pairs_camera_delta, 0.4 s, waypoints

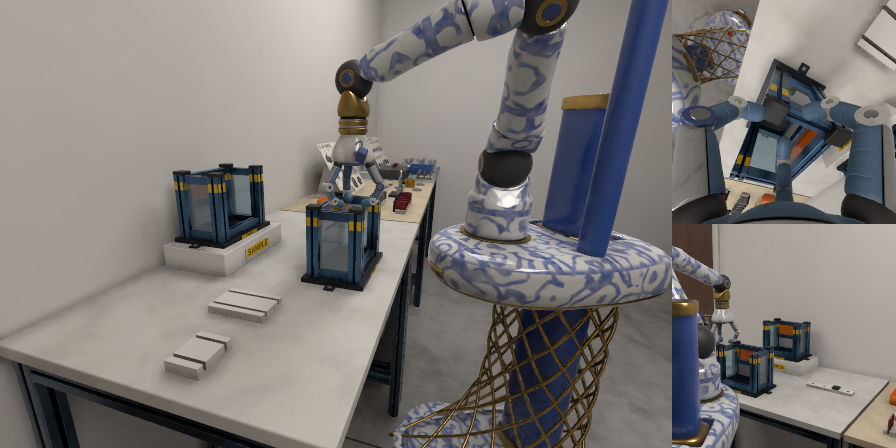R 33 -41 740, -1 96 28, -93 -11 35, 44, tips 0 -30 133, 26 15 133, -26 15 133. Base. Camera 355, 1 -96 -28

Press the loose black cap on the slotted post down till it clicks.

position x=-16 y=+5 z=+7 rotation rx=-0.7 ry=+0.5 rz=+0.1 grip=+1 thumb thumb_x=+0 thumb_y=+0 thumb_z=+0 index index_x=+1 index_y=+0 index_z=+0 middle middle_x=-1 middle_y=+0 middle_z=+0 | base forward=+0 left=+0 turn_left=+0.0
